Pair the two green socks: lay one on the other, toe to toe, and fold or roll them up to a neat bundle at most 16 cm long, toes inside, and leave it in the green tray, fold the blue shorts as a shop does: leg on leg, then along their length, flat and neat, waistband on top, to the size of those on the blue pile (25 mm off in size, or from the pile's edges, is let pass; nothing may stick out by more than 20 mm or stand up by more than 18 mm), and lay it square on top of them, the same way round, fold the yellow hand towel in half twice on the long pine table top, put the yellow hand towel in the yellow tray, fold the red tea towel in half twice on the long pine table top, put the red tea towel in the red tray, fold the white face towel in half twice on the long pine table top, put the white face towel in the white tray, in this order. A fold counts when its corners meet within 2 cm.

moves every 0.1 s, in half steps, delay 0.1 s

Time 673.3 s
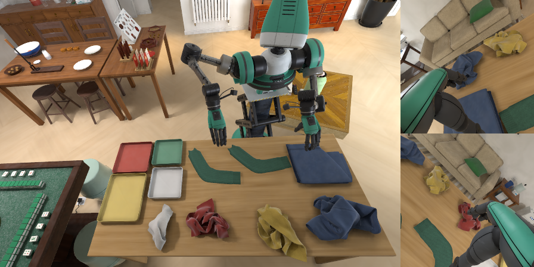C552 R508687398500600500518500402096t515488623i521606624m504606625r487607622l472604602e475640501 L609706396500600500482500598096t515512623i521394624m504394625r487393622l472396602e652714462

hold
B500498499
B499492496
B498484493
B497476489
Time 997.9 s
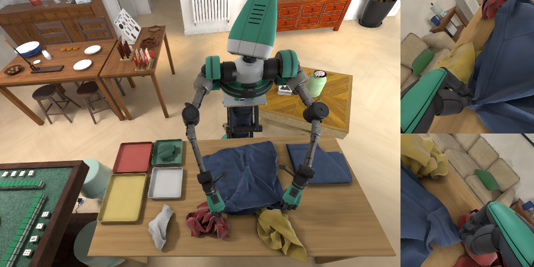C552 R503764329506599488541486410000t515544621i522548625m503545624r487547622l472549609e470690432 L587769338497600496558505581000t513450623i522445627m503441624r488450618l474447607e637699433

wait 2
R500500500
Rt504524488i496481490
Rt503514493i498489495m501499498r500506500l499506501
Rt501495501i500505500m501513501r500513500l498515501
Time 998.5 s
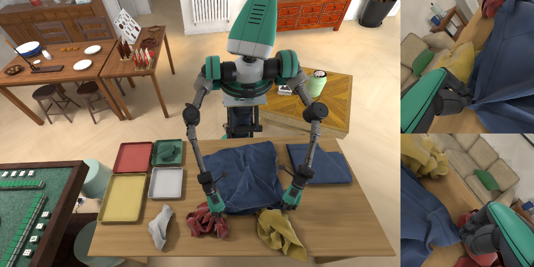C552 R503764328506599487541486410000t515544622i522548625m503545624r487547622l472549609e471690432 L587769338497600496558505581000t513450623i522445627m503441624r488450618l474447607e636700433

Rt500481503i500519502m500522502r499521500l500520500
Rt500479503i499518501m501522502r500517500l500519500
Rt500484502i498516500m501514500r500511500l501510499
Rl501504499
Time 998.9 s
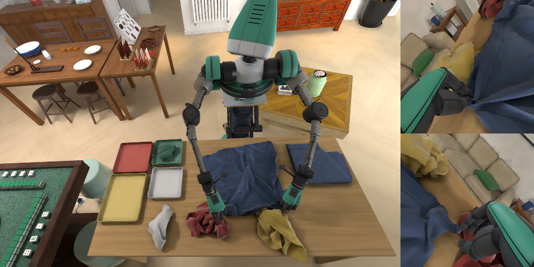C552 R503764328506599487541486410023t515528624i523565626m504566626r487567622l472570610e471690432 L587769338497600496558505581000t513450623i522445627m503441624r488450618l474447607e636700433

hold
hold
hold
hold
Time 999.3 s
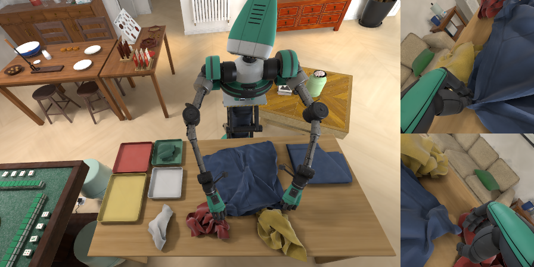C552 R503764328506599487541486410031t515524624i521569625m504569625r487569622l473571609e471690432 L587769338497600496558505581000t513450623i522445627m503441624r488450618l474447607e636700433

R498498501
Rt500501500
R499498498
R499496498
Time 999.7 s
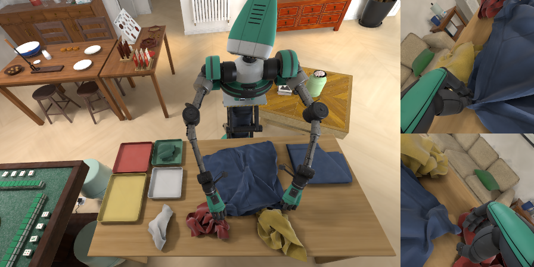C552 R502764328506599487541486410030t515524624i521569625m504569625r487569622l473571609e471690432 L587769338497600496558505581000t513450623i522445627m503441624r488450618l474447607e636700433

hold
R500496500
hold
R497496499
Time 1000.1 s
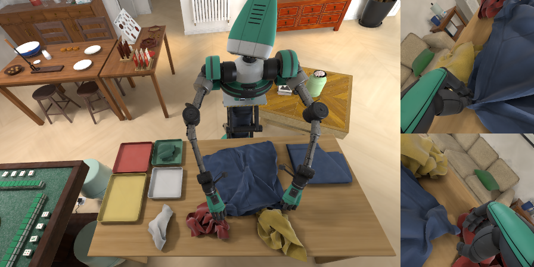C552 R502763328506599487541486410030t515525624i521569625m504569625r487569622l473571609e471690432 L587769338497600496558505581000t513450623i522445627m503441624r488450618l474447607e636700433

hold
hold
R500498500
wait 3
R500488500
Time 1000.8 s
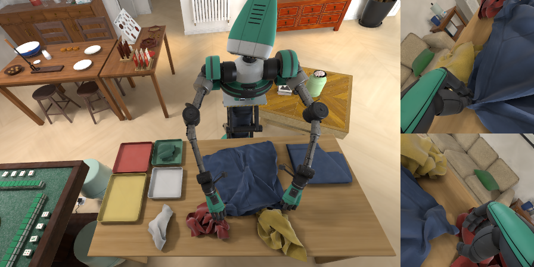C552 R502763328506599487541486410030t515525624i521569625m504569625r487569622l473571609e471690432 L587769338497600496558505581000t513450623i522445627m503441624r488450618l474447607e636700433

R496476501500498500500e487480500
R491458503500496500500
R487444505500494500500
R481442513500490500500
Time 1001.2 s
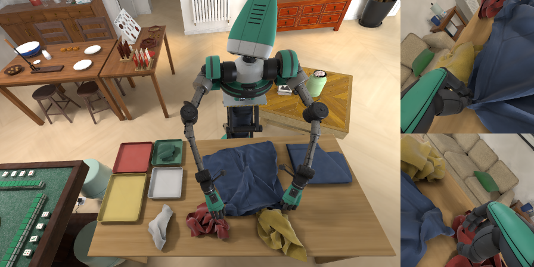C552 R501757328506599487542486411030t515525624i521569625m504569625r487569622l473572609e469687432 L587769338497600496558505581000t513450623i522445627m503441624r488450618l474447607e636700433

R477448525500488500500
R473454547503486501500
R468460568505486502500
R464468586507486502500e424466558
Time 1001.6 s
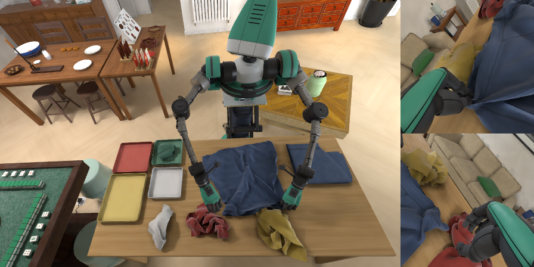C552 R496746335506599488550487415030t515525624i521569625m504569625r487569622l473572609e458681437 L587769338497600496558505581000t513450623i522445627m503441624r488450618l474447607e636700433

R462474598508486504500
R464480599508486504500
R472490596507486502500
R477496592507488502500
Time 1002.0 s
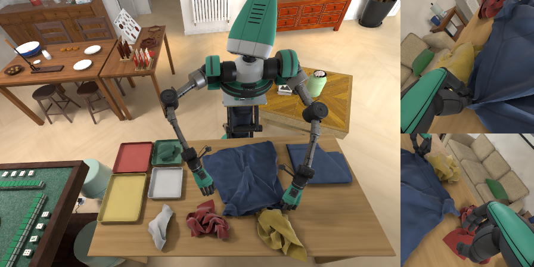C552 R488741356504600493559492420030t515525624i521569625m504569625r487569622l473572609e442675451 L587769338497600496558505581000t513450623i522445627m503441624r488450618l474447607e636699433

R480502589505490502500
R479506587505490502500
R479510587506490504500
R480516589506492504500
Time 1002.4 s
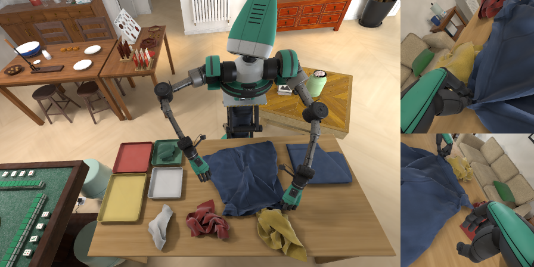C552 R484741374502600496565495424030t515525624i521569625m504569625r487569622l473572609e433674466 L587769338497600496558505581000t513450623i522445627m503441624r488450618l474447607e636699433

R482520588505492502500
R484520578505494502500
R487518562504494500500
R491514544504496500500
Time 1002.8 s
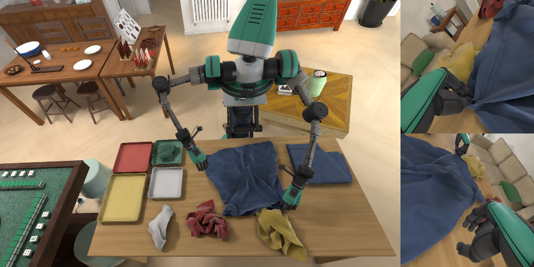C552 R480745392500600498569499427030t515525624i521569625m504569625r487569622l473572609e428673480 L587769338497600496558505581000t513450623i522445627m503441624r488450618l474447607e636699433

R495510527
R498504511
R499502503
hold
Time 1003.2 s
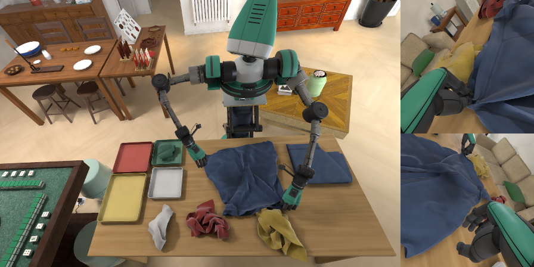C552 R479747397500600500569500428030t515525624i521569625m504569625r487569622l473572609e427673485 L587769338497600496558505581000t513450623i522445627m503441624r488450618l474447607e636699433

hold
R501504508t500497500i500503500m500503500r500503500l500503500
R503510518500498500500t500492500i500508500m500508500r500508500l500508500
R504518533500496500500l500508500
R506528545500496500500
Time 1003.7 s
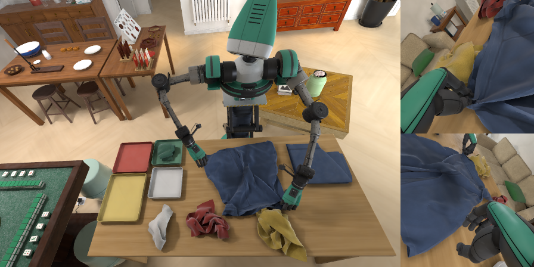C552 R479748398500600500570500428035t515522624i521572625m504572625r487572622l473575609e427673486 L587769338497600496558505581000t513450623i522445627m503441624r488450618l474447607e636699433

R508536555500496500500
R505542560500496500500
R505544554500496500500
R506544545500496500500
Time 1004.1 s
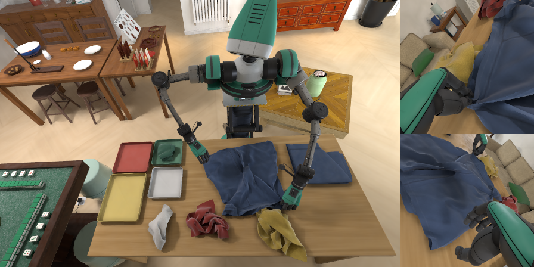C552 R480755409500600500572500431045t515517624i521577625m504577625r487577622l473580609e427672492 L587769338497600496558505581000t513450623i522445627m503441624r488450618l474447607e636699433

R506542532
R506538521
R506536515
R504534511
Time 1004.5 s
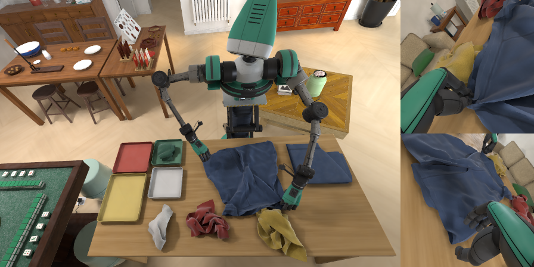C552 R482764416500600500573500432046t515517624i521577625m504577625r487577622l473580609e426673493 L587769338497600496558505581000t513450623i522445627m503441624r488450618l474447607e636699433

R503530507
R502524506
R501514502
R500508500
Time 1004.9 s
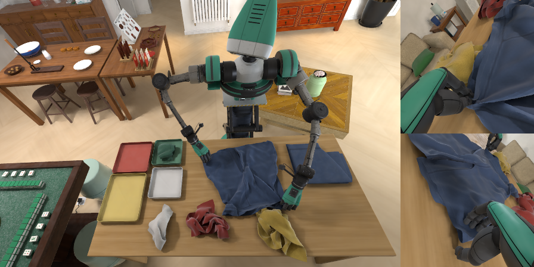C552 R482771418500600500573500432046t515517624i521577625m504577625r487577622l473580609e427674491 L587769338497600496558505581000t513450623i522445627m503441624r488450618l474447607e636699433

hold
hold
Rt500503500i500497500m500498501r500497500l500497500
Rt500506500i500495500m500496501r500494500l500495500
Rl500495500
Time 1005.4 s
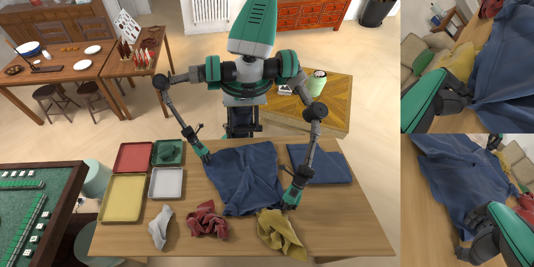C552 R483772418500600499573499432045t515517624i521577625m504576625r487577622l473579609e427675491 L587769338497600496558505581000t513450623i522445627m503441624r488450618l474447607e636699433

Rt500505500i500495500m500495500r500494500l500495500
Rt500504500i500495500m500495500r500494500l500495500
Rt500504500i500495500m500495500r500494500l500495500
Rt500504500i500495500m500495500r500494500l500495500
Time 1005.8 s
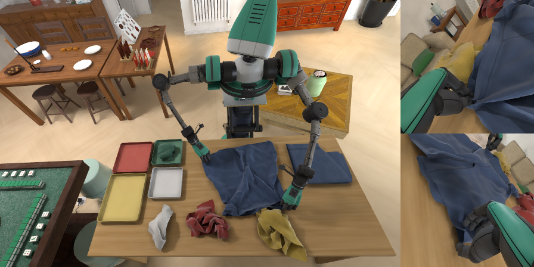C552 R483772418500600499573499432033t515523624i521572625m504571625r487570622l473573609e427675491 L587769338497600496558505581000t513450623i522445627m503441624r488450618l474447607e636699433

Rt500504500i500494500m500495500r500494500l500495500
R502502499t500504500i500494500m500495500r500494500l500495500
Rt500504500i500494500m500495500r500494499l500495500
R503504497t500505500i500494500m500495500r500494499l500495500
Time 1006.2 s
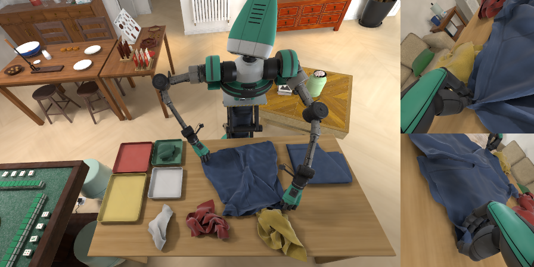C552 R483771418500600499573499432023t515528624i521566626m504565625r487563622l473567609e427675491 L587769338497600496558505581000t513450623i522445627m503441624r488450618l474447607e636699433

R503504497i500494500m500495500r501494500l500495500
R503504497t500505500i500494500m500496500r501495500l500495500
Rt500505500i500493500m500496501r500495500l500495500
R500502500t500505499i500493499m500496500r500494500l500495500
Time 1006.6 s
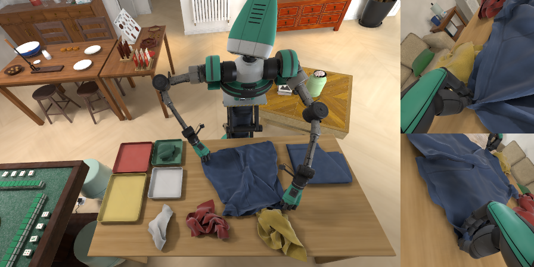C552 R484771417500600499573499432012t515532625i521560626m504558625r488556622l472560609e427675489 L587769338497600496558505581000t513450623i522445627m503441624r488450618l474447607e636699433

R500504500t500506500i500492499m500495500r500495500l500495500
R500504500t500505500i500493499m500495500r500494500l500495500
Rt500504500i500494499m500495500l500495500
Rt500506500i500493499m500495500l500495500
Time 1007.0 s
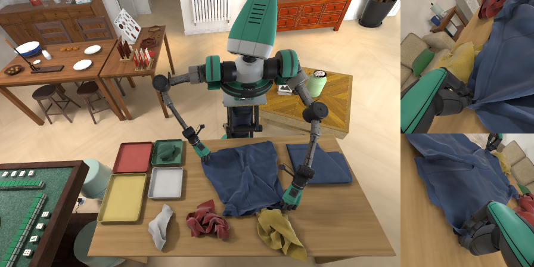C552 R484771417500600499573499432001t515537625i521554626m504553625r488550622l472554609e427675489 L587769338497600496558505581000t513450623i522445627m503441624r488450618l474447607e636699433

Rt500508499m500494499l500496500
Rt500510497i499494498m500497499
Rt502525490i498487495m500493496
Rt504537482i497480491m501489494
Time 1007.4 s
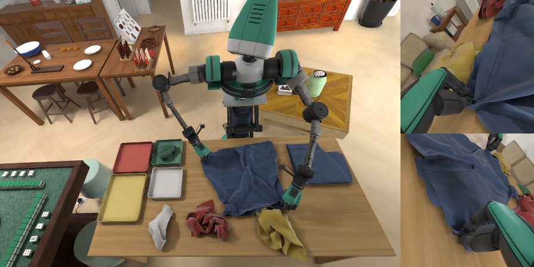C552 R484771417500600499573499432000t515537626i521551626m504551626r487547622l472549609e427675489 L587769338497600496558505581000t513450623i522445627m503441624r488450618l474447607e636699433

Rt505540480i498479490m501488494
Rm501489494
Rt505539480i497479490
hold
R497500503
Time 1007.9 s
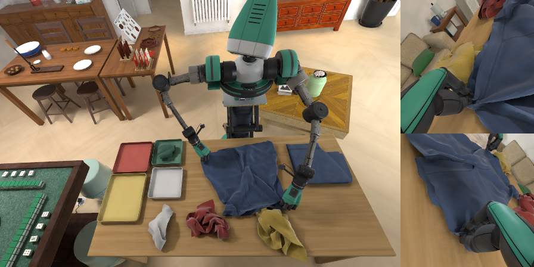C552 R484771417500600499573500432000t514540625i521551626m503550626r487547622l472549609e427675489 L587769338497600496558505581000t513450623i522445627m503441624r488450618l474447607e636699433

R494498507
R492492514
R488486519
R486484526
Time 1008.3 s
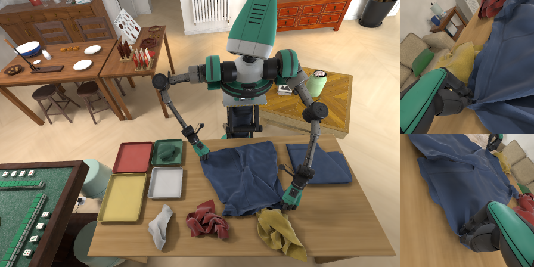C552 R483770419500600500573500432000t513541625i522550626m502551626r487547622l472549609e427675491 L587769338497600496558505581000t513450623i522445627m503441624r488450618l474447607e636699433

R484486532
R482490532
R483496534
R484500536
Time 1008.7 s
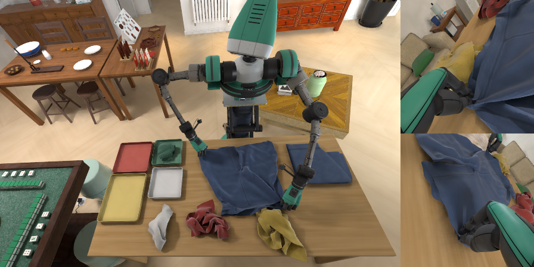C552 R479768425500600499573500432000t513541625i522550626m502551626r487547622l472549609e426671498 L587769338497600496558505581000t513450623i522445627m503441624r488450618l474447607e636699433

R484502536
R484502538
R485502540
R489502540
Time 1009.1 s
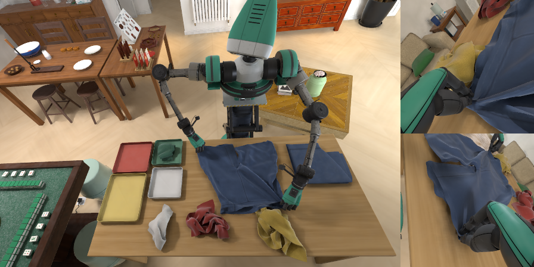C552 R476768433500600499573500432000t513541625i522550626m502551626r487547622l472549609e427668505 L587769338497600496558505581000t513450623i522445627m503441624r488450618l474447607e636699433

R493502539
R498504539
R502504540
R502504533
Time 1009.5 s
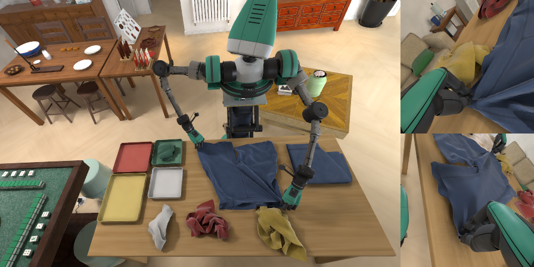C552 R475769441500600499573500432000t513541625i522550626m502551626r487547622l472549609e428665511 L587769338497600496558505581000t513450623i522445627m503441624r488450618l474447607e636699433

R503502526
R503502520e503498514
R501502515e502502512
hold
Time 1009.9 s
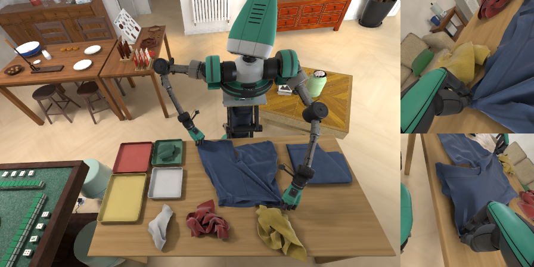C552 R476769446500600499573499432000t513541625i522550626m502551626r487547622l472549609e429663514 L587769338497600496558505581000t513451623i522445627m503441624r488450618l474447607e636699433

R500502504
hold
hold
hold
Lt506479489i498517493m501505501r499496503l498496502
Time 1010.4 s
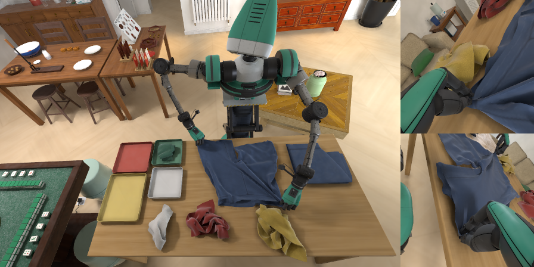C552 R476770447500600499573500432000t513541625i522550626m502551626r487547622l472549609e429663515 L587769338496600496558505581000t513451623i522445627m503441624r488450618l474447607e636699433

Lt503514501i498495497m501500502r499490503l498491502
Lt503527500i498491496m501493502r500489502l497486502
Lt503534498i497478497m500487500r500486501l500489500
Lt502523498i498481498m500489499r500489500l500491500
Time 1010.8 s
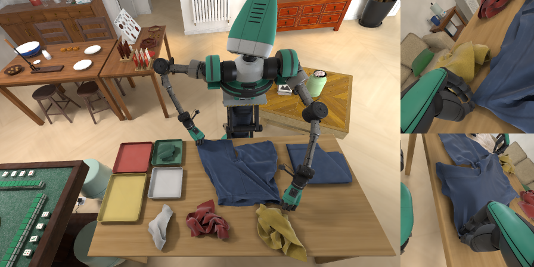C552 R476770447500600500573500432000t513541625i522550626m502551626r487547622l472549609e429663515 L587769338497600496558505581012t516466624i521440624m504438626r488440621l471436610e636699433

Lt499506500i500493501m500495499l501494500
Lt498496502i500503502r500496500
Li501506502
Lt499496501
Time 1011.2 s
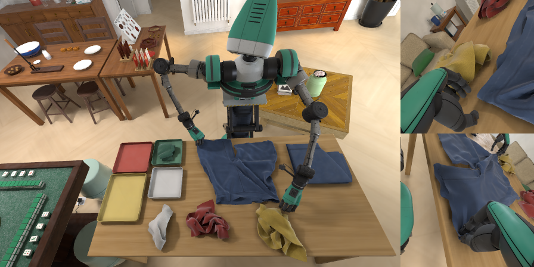C552 R476770447500600500573500432000t513541625i522550626m502551626r487547622l472549609e429663515 L587769338497600496558505581034t515478624i521428625m504430625r487431621l472429610e636699433

hold
hold
L500498500
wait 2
L501498502
L501496502
hold
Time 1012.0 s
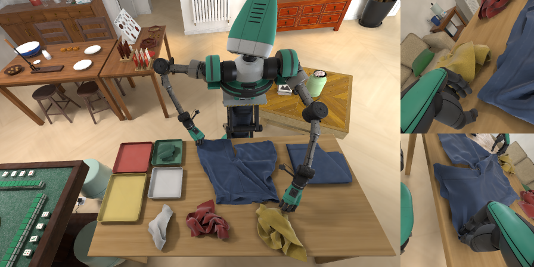C552 R476770447500600500573500432000t513541625i522550626m502551626r487547622l472549609e429663515 L587769338497600496558505581030t515476624i521431625m504430625r487430621l472429610e636699433

hold
L503498501
hold
hold
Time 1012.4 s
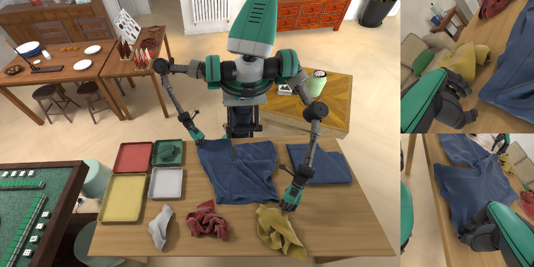C552 R476770447500600500573500432000t513541625i522550626m502551626r487547622l472549609e429663515 L587768339497600496558505581030t515476624i521431625m504430625r487430621l472429610e636699433

L500498500
hold
L500498500
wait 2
L503490501
L505480502500502500500
L510464503500506500500
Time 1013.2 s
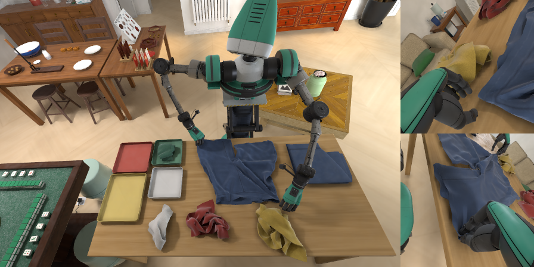C552 R476770447500600500573500432000t513541625i522550626m502551626r487547622l472549609e429663515 L588767339497600496558505581030t515476624i521431625m504430625r487430621l472429610e637698433

L511450507500508500500
L509440512500510500500
L506438517500512500500
L501440532502512499500
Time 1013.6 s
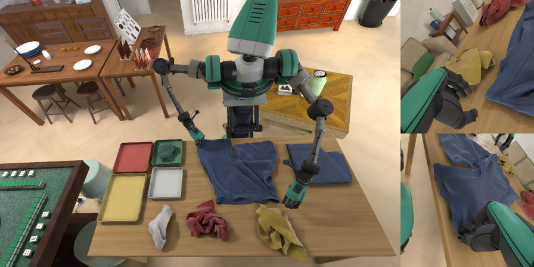C552 R476770447500600500573500432000t513541625i522550626m502551626r487547622l472549609e429663515 L590758340497600496563505578030t515476624i521431625m504431625r487430621l472429610e642695434

L497444548504514499500
L492450565504516499500
L488456577503516497500
L487468580505516496500e547480527
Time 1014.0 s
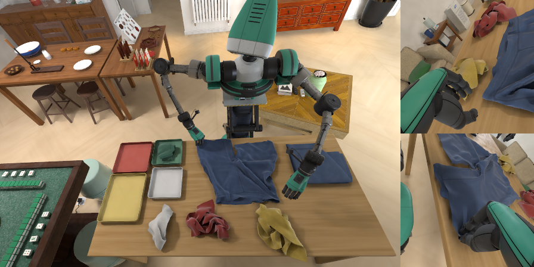C552 R476770447500600500573500432000t513541625i522550626m502551626r487547622l472549609e429663515 L589746349497600497570504571030t515476624i521431625m504431625r487430621l472429610e651691438

L487478573506514498500
L491490555506510498500
L494494534
L496498517
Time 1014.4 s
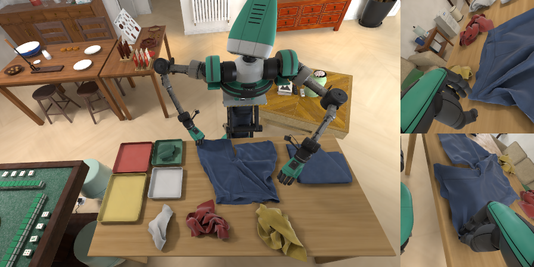C552 R476769447500600500573500432000t513541625i522550626m502551626r487547622l472549609e429664516 L587741364500600499577501564030t515476624i521431625m504431625r487430621l472429610e660688444

hold
hold
L500500500
hold
R501498497 B499500500
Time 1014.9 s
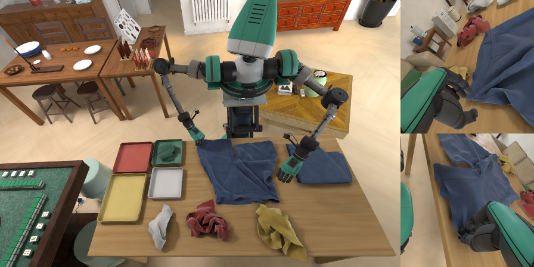C552 R476770447500600500573500432000t513541625i522550626m502551626r487547622l472549609e429664515 L586741366500600500577500564030t515476624i521431625m504431625r487430621l472429610e660688444

R502498493 B497499500
R503500490 B495498500
R504500488 B493497500
R505500485 B491497500
